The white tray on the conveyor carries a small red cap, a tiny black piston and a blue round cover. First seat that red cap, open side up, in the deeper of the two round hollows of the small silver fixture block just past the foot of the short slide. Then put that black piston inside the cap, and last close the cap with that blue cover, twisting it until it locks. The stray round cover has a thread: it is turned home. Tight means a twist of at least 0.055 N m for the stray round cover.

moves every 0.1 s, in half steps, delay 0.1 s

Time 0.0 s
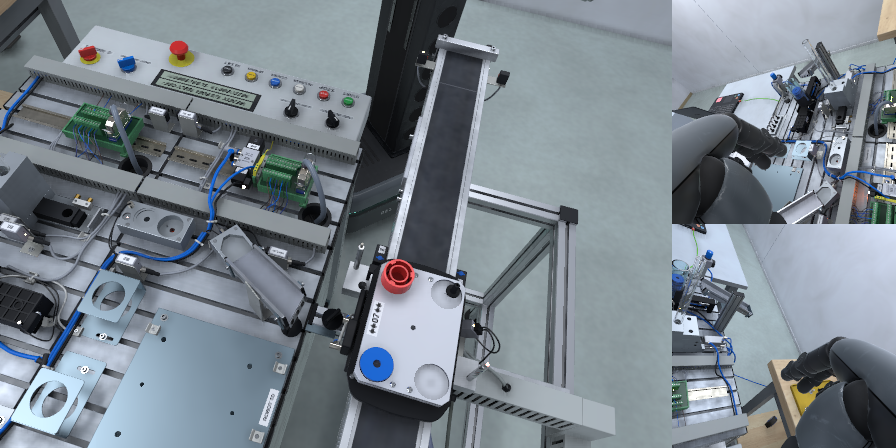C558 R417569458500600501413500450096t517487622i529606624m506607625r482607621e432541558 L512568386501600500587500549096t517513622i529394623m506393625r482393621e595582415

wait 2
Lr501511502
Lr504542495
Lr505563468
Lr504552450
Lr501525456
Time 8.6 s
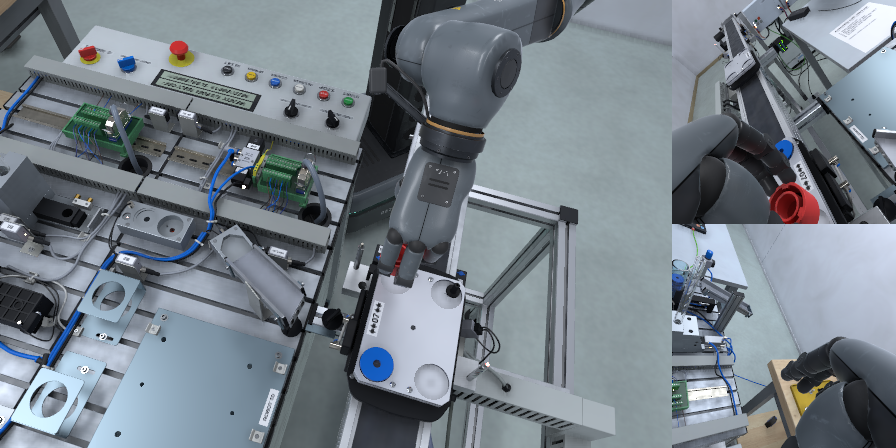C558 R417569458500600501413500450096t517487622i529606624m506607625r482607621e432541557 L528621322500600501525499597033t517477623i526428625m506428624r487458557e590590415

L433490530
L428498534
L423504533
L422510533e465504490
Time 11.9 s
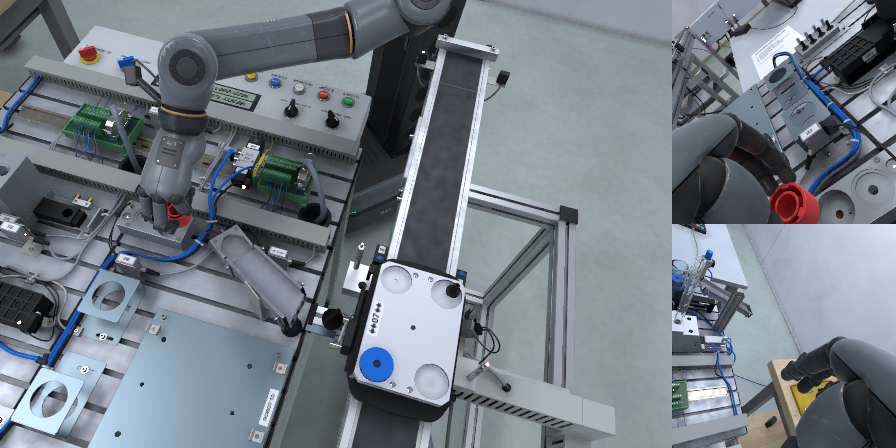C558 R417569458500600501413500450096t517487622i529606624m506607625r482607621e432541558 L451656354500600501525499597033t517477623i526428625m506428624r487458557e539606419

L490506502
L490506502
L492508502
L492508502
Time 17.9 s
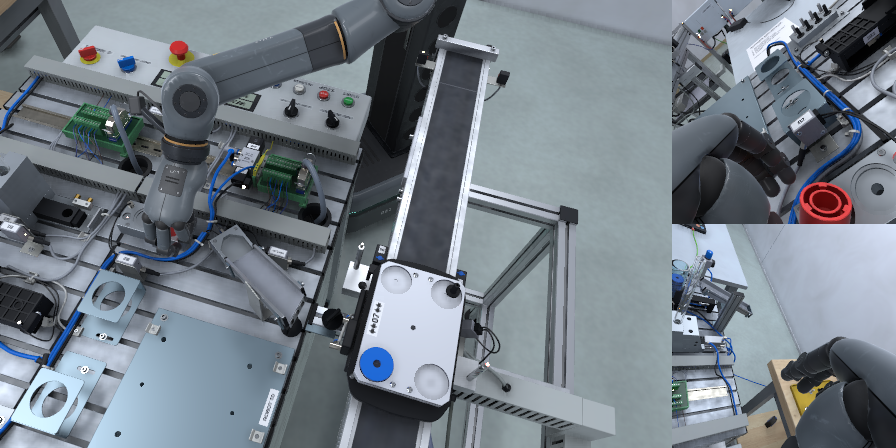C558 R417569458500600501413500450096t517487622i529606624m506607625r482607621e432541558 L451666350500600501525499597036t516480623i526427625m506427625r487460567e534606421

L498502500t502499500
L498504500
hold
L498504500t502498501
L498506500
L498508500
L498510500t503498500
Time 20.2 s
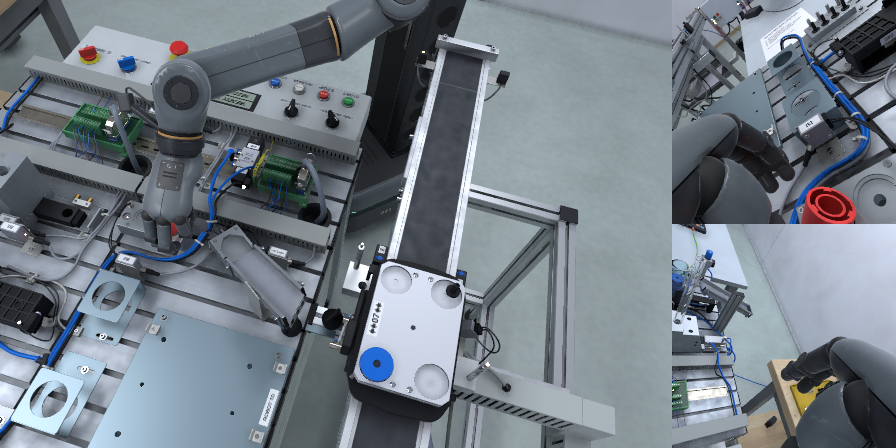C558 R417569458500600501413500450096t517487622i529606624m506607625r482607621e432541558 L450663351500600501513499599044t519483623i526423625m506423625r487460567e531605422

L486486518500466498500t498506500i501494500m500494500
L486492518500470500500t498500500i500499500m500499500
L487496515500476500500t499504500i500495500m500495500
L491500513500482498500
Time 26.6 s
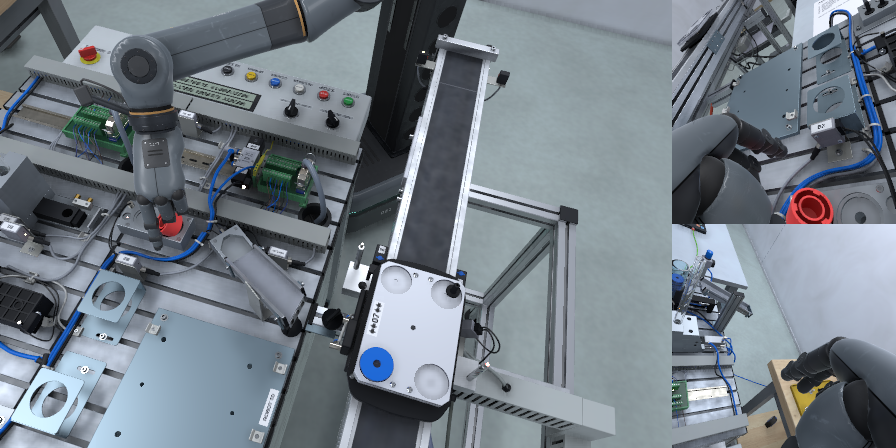C558 R417569458500600501413500450096t517487622i529606624m506607625r482607621e432541558 L446660355500600501480499598069t517512622i529396624m506456575r487460567e519602427

L500504500i499504500
L498506500500498500500t500493502i500505502m500500499
L498506500t500499500i500501500
L500508500500498500500t500497500i499505500
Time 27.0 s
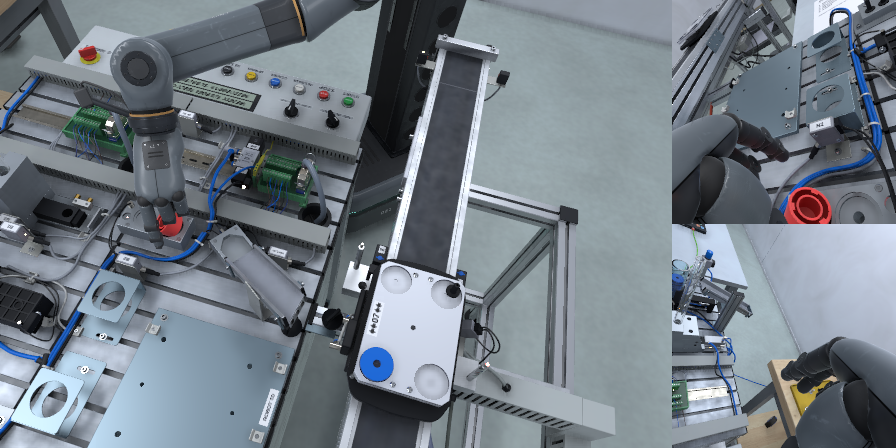C558 R417569458500600501413500450096t517487622i529606624m506607625r482607621e432541558 L446661355500600501479499598060t517505624i528401625m506456575r487460567e518602427

L500510500500498500500t500498499i500504499
L500510500500498500500t500496500i500505500m500500501
L500510500500498500500t500496500i500505500
L502512500500498500500t500495500i500506500
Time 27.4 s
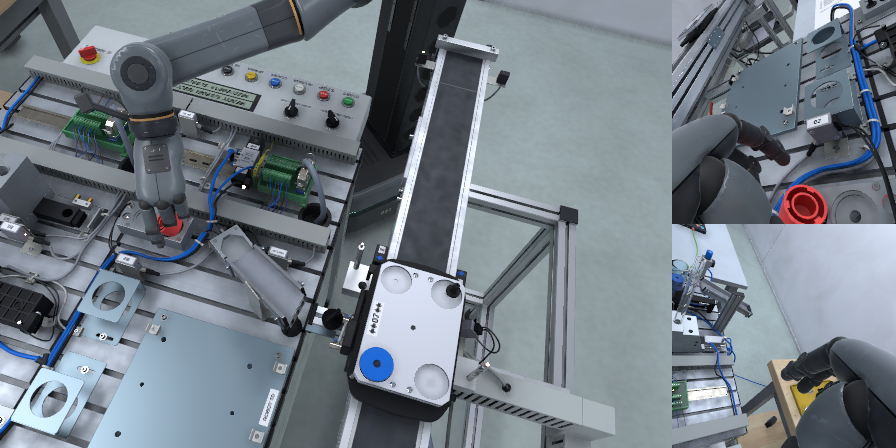C558 R417569458500600501413500450096t517487622i529606624m506607625r482607621e432541558 L446663355500600501478499598054t517502624i528406625m506456575r487460567e517601428

L500512500500498500500t500494500
L500510500500498500500t500496500i500505500
L500510500500498500500t500496500i500506500
L500510500500498500500t500496500
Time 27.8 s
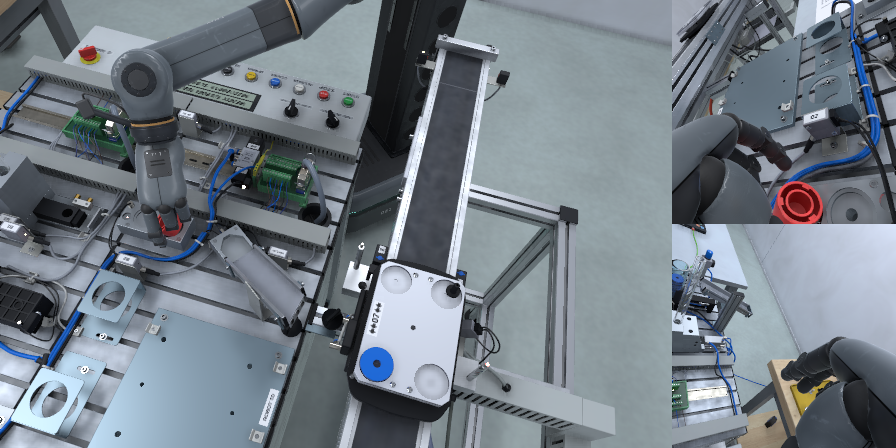C558 R417569458500600501413500450096t517487622i529606624m506607625r482607621e432541558 L446666355500600501477499597045t517496624i527413625m506456575r487460567e515601429

L500508500t500492500i500505500
L500506500500498500500t500497500i500504500
L500506500t500498500
L500504500t500499500
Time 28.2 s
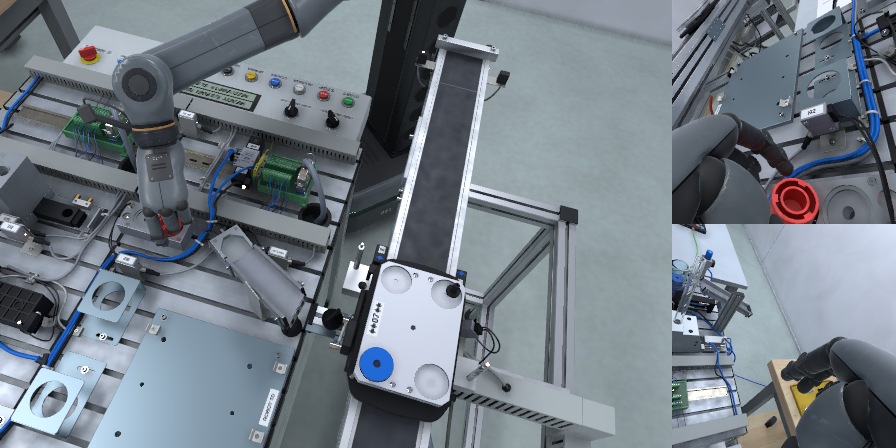C558 R417569458500600501413500450096t517487622i529606624m506607625r482607621e432541558 L446668355500600501475499597036t517491624i527419625m506456575r487460567e513600431

hold
Lt500498500
Lt500501500i500502500
Lt500496500i500507500m500500498r500500499
Lt500501500i500501500m500500499r500500501
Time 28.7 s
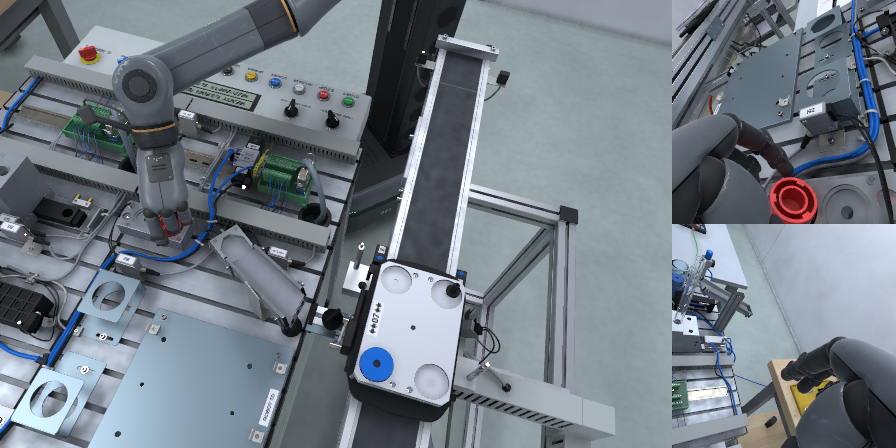C558 R417569458500600501413500450096t517487622i529606624m506607625r482607621e432541558 L446668355500600501475499597034t517489624i526422625m506456575r487460566e513600431

Lt500495500i500504500m500500498r500500499
Lt500497500i500501500m500500501r500500501
Lt500496500i500501500
Lt500499500i500502500m500500501r500500501
Lt500496499i500506499m500500498r500500497
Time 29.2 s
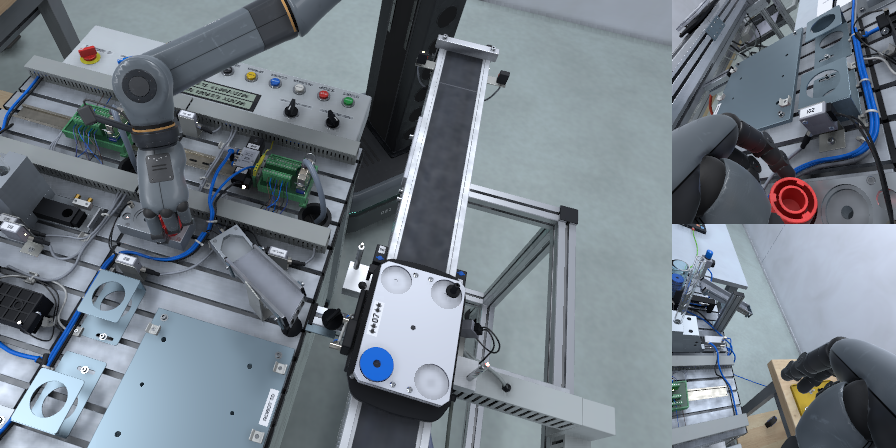C558 R417569458500600501413500450096t517487622i529606624m506607625r482607621e432541558 L446668355500600501475499597028t517485624i526424625m506456575r487460567e513600431

Lt500495500i500505500m500500501r500500499
Li500504500m500500501
Lt499496500i500498500m500500501r500500502
Lt500498500i500502500m500500499r500500501
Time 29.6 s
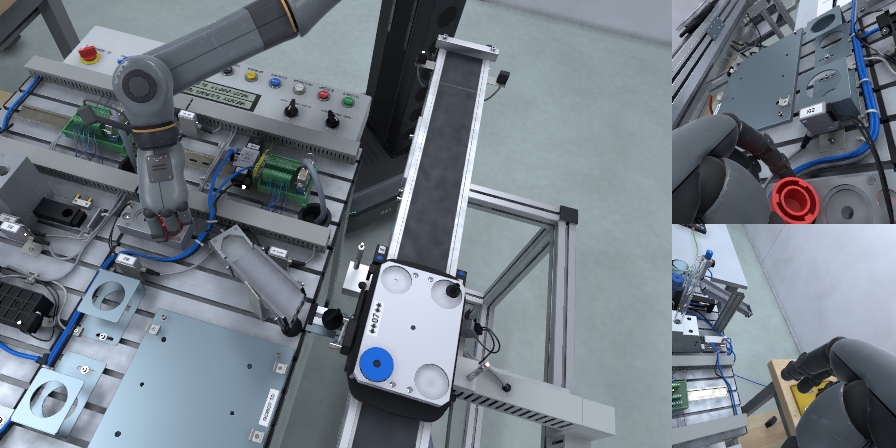C558 R417569458500600501413500450096t517487622i529606624m506607625r482607621e432541558 L446668355500600501475499597023t517482624i526428625m506456575r487460566e513600431

Lt500496499i499505499m500500497r500500498
Lt501497499r500500497
Lt501495499i500506499m500500497r500500497
Lm500500497r500500497
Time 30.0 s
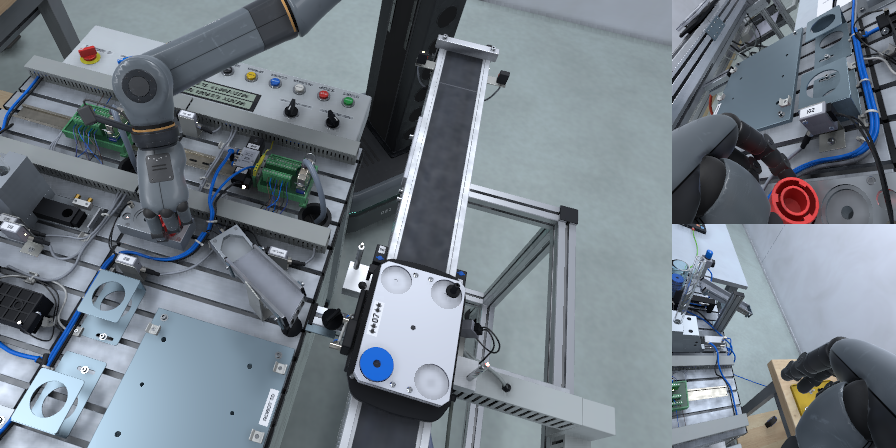C558 R417569458500600501413500450096t517487622i529606624m506607625r482607621e432541558 L446668355500600501475499597022t517481623i526429625m506456572r487460564e513600431

Lm500500497r500500497
Lm500500497
L500500502499500502500
L502498501m500500498r500499498
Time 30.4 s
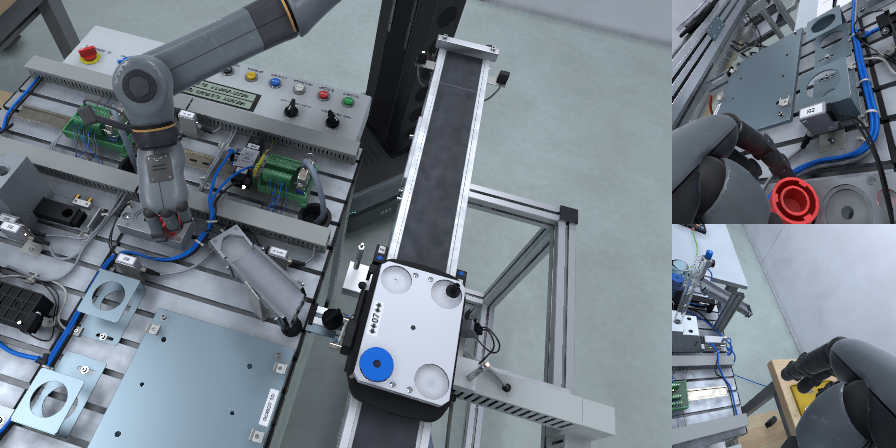C558 R417569458500600501413500450096t517487622i529606624m506607625r482607621e432541558 L446668355500600501475499597022t517481623i526429625m506456569r487460561e513600431

L504498499499500504500
L502496500500500508500
L502496501501500512500
L502494501499500515500
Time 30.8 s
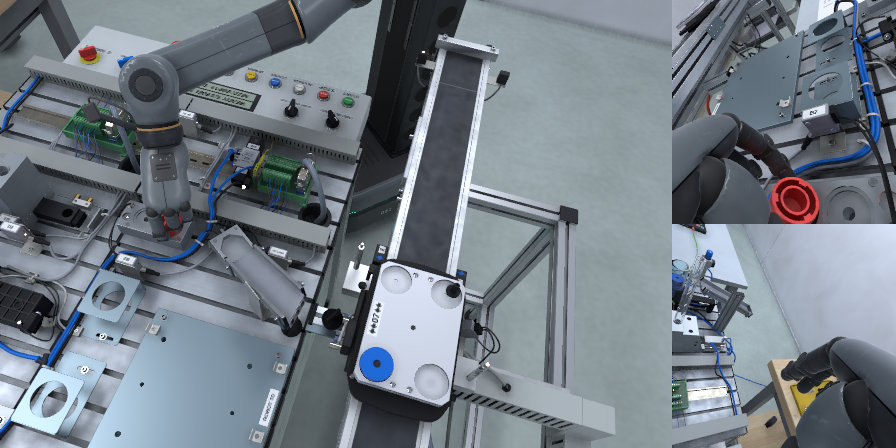C558 R416569458500600501413500450096t517487622i529606624m506607625r482607621e432541558 L446668355494600501475498597021t517481623i526429625m506456567r487459559e519604429

L506494499498500517500
L504494499498500519500
L506498501501500520500
L504498501499500523500
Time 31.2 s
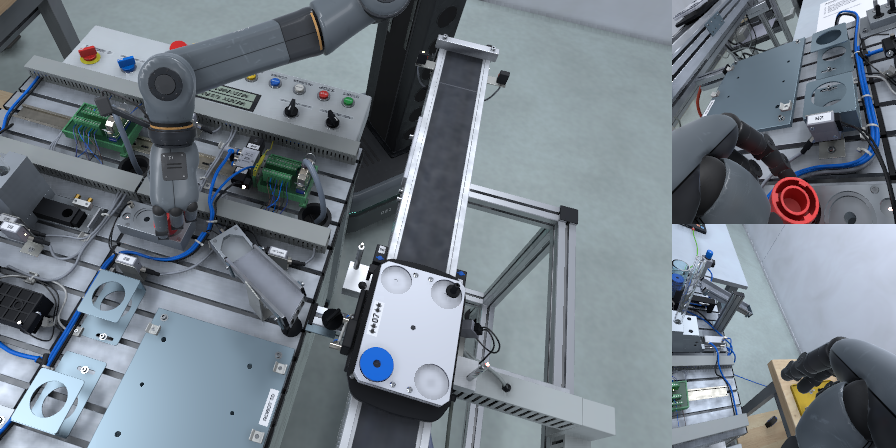C558 R417569458500600501413500450096t517487622i529606624m506607625r482607621e432541558 L447666355483598500476496597021t517481623i526429625m506456567r487459559e526608427

L504500501499500523500
L506500501500500525500
L506502501500500525500e545518498
L506504501498500525500
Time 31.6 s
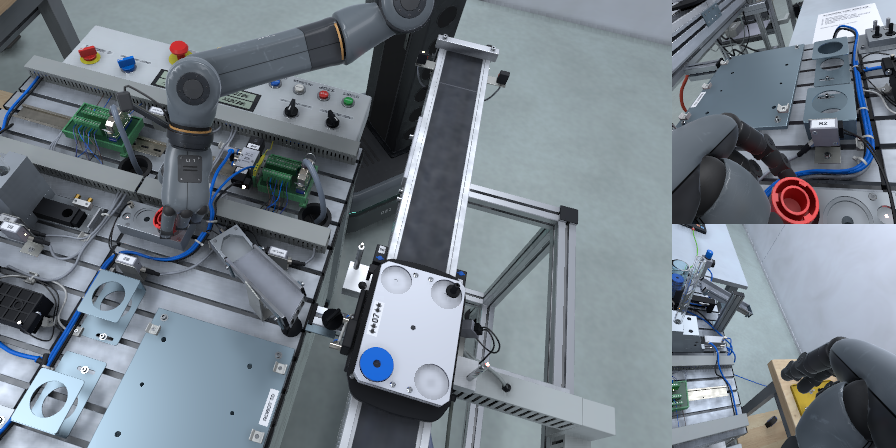C558 R417569458500600501413500450096t517487622i529606624m506607625r482607621e432541558 L447666355466594499477492597021t517481623i526429625m506456567r487459559e535612427

L504502499498500525500
L504504501499498523500
L504502501499500521500
L504502501499500521500
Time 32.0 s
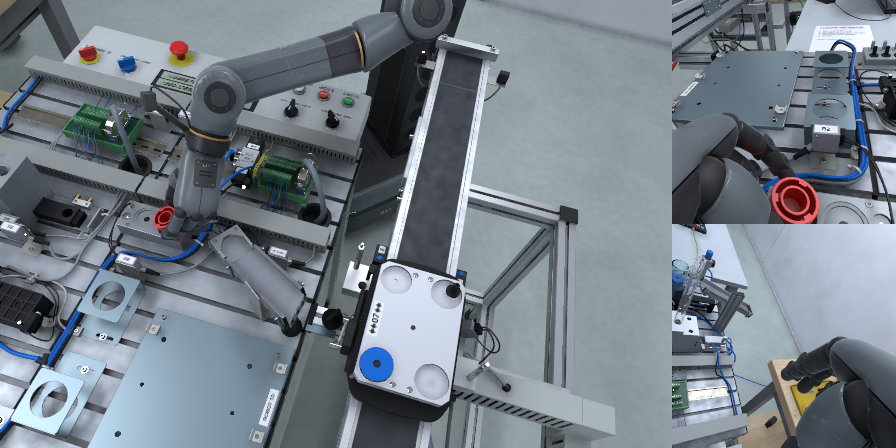C558 R417569458500600501413500450096t517487622i529606624m506607625r482607621e432541558 L448667355450587498478490597021t517481623i526429625m506456567r487459559e543616427

L506502499499500521500
L504504501500500518500
L502504501499500515500
L500502502499500513500
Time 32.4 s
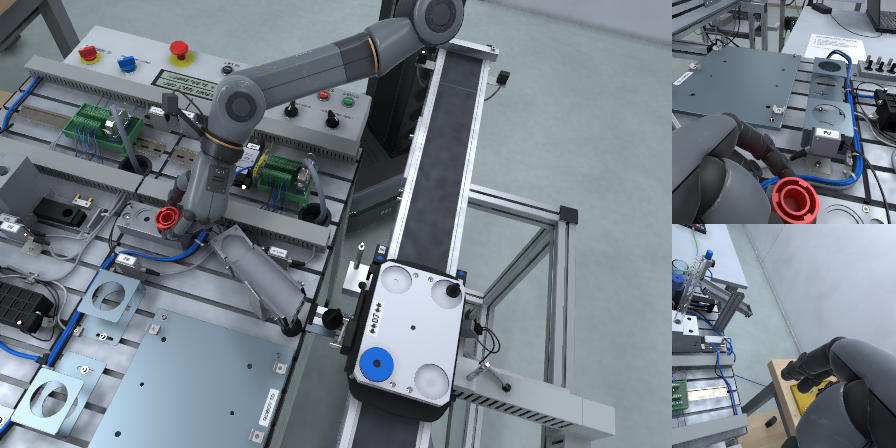C558 R417569458500600501413500450096t517487622i529606624m506607625r482607621e432541558 L448667355438579498480487597021t517481623i526429625m506456567r487459559e548619429

L502500500500500510500
L502498500499500506500
hold
hold
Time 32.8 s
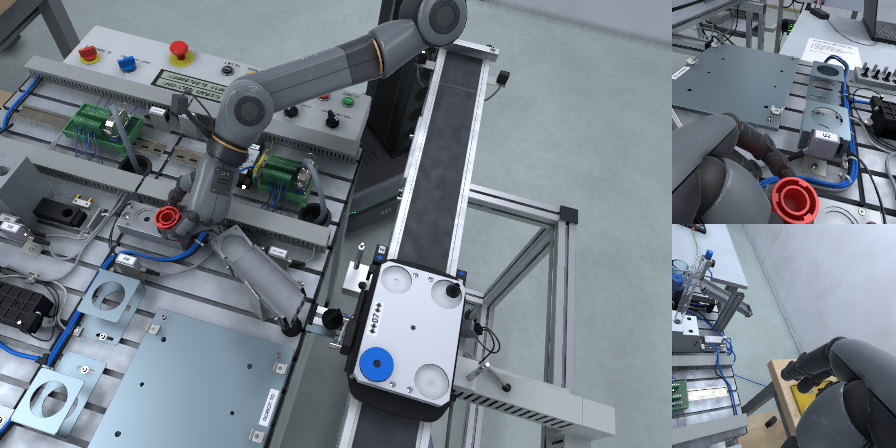C558 R417569458500600501413500450096t517487622i529606624m506607625r482607621e432541558 L448667355434575497480486597021t517481623i526429625m506456567r487459559e550620430

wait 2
L498502500
hold
L498502500
hold
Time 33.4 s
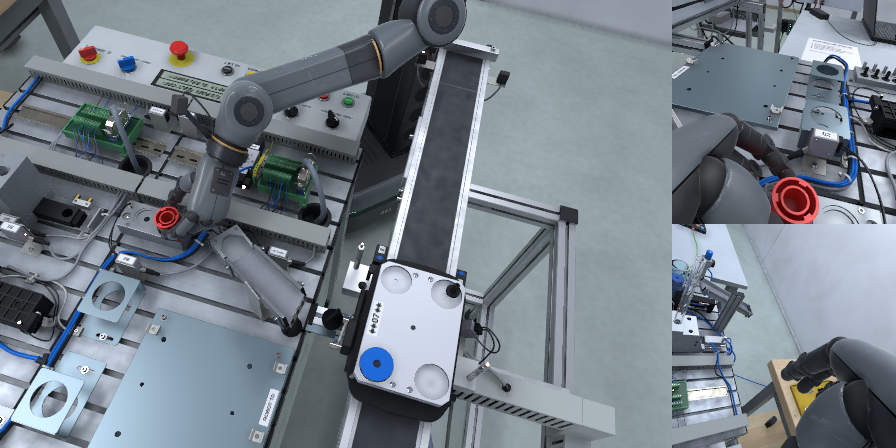C558 R417569458500600501413500450096t517487622i529606624m506607625r482607621e432541558 L448667355434575497480486597021t517481623i526429625m506456567r487459559e550620431

L498502500
L498504500
hold
L500504500
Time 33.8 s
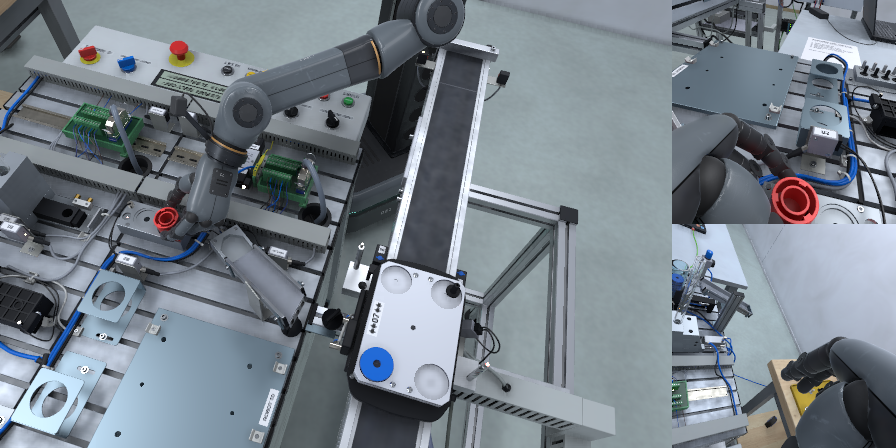C558 R417569458500600501413500450096t517487622i529606624m506607625r482607621e432541558 L448668355434575497480486597021t517481623i526429625m506456567r487459559e550620431

L500504500
L500504500
L500504500
L500504500
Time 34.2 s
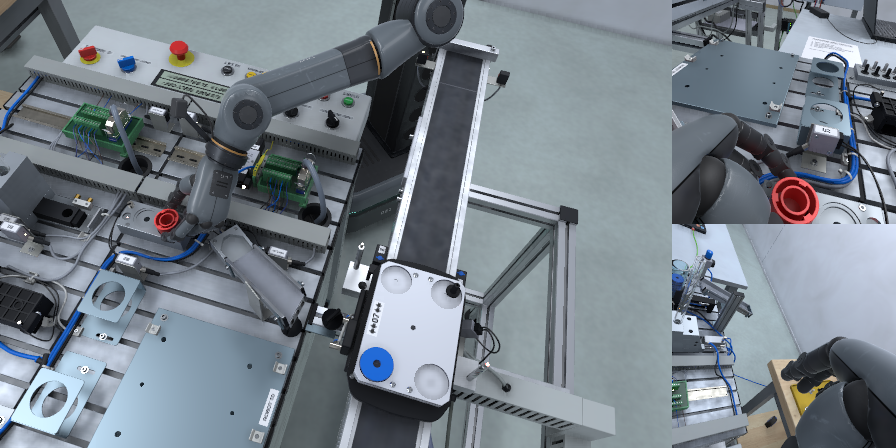C558 R417569458500600501413500450096t517487622i529606624m506607625r482607621e432541558 L448669355434575497480486597021t517481623i526429625m506456567r487459559e549620431

L500504500t502495500i499506499
L500504500
L500504502
L500504502
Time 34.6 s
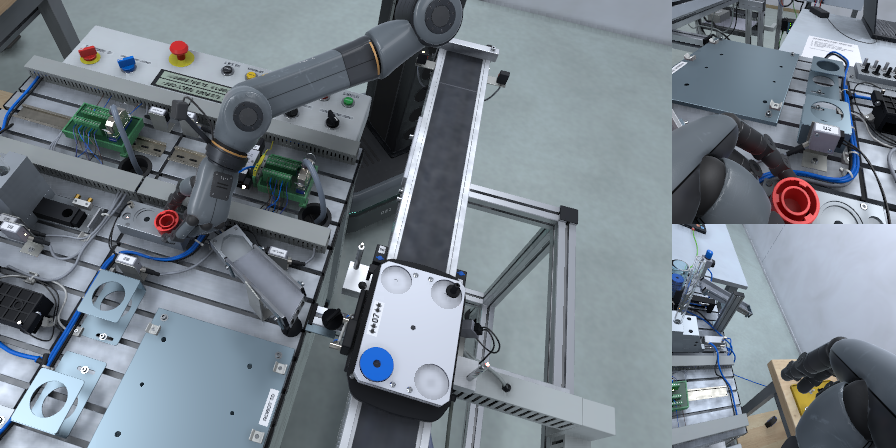C558 R417569458500600501413500450096t517487622i529606624m506607625r482607621e432541558 L448670355434575497480487597022t518481624i526429625m506456567r487459559e549620431

Lt501496499i500505499
L500500500t500495499
hold
hold
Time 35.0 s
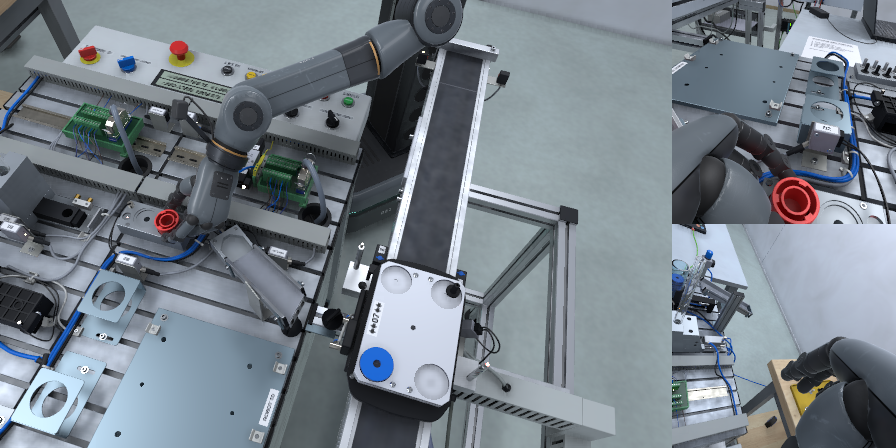C558 R417569458500600501413500450096t517487622i529606624m506607625r482607621e432541558 L448670355434575497480487597022t517481623i526429625m506456567r487459559e549621431

Lt501495500
hold
hold
Lt501497500i500503500
